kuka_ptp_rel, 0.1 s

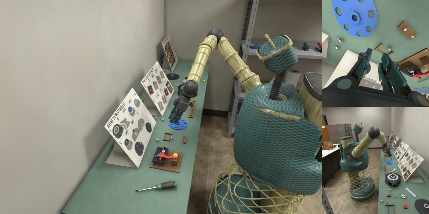R joints 135 29 61 131 -88 -53 74, 573 37 112, 38 21 -90, -44 90 2, 28. Torso joints 407. Base. Camera 286 1078 885, 28 -80 -53, -95 -32 -2

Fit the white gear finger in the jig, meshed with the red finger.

PTP_REL {A1 0.84, A2 2.64, A3 -1.41, A4 0.69, A5 -0.25, A6 -1.06, A7 -6.73}
SET_torso({t1 -1.3})
